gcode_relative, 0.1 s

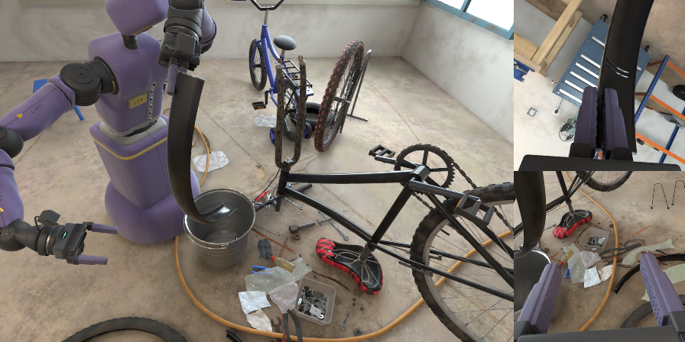R 473 -371 590, 72 64 -26, 67 -75 0, 68. L 525 -155 902, 42 -65 -63, 53 75 -41, 5. Camera 941 -456 1158, -43 59 -68, 79 61 3

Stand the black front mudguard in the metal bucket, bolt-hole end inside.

T2 G91 G1 X4.2 Y7.4 Z-4.7 A-0.3 B-0.2 C-1.9 S0.5
